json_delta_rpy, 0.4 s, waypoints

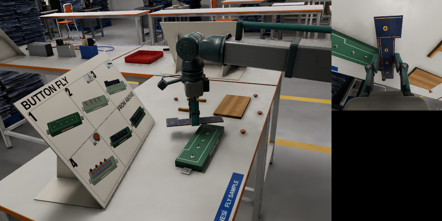R 756 189 61, 0 0 -100, 72 -69 1, 39. Base. Camera 262 778 468, 65 -62 -44, -71 -70 -8

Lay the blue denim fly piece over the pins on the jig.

{"arm": {"position": {"x": -34.1, "y": 30.9, "z": -0.6}, "rotation": {"roll": 0.4, "pitch": 0.2, "yaw": 31.7}, "grip": 0.31}}
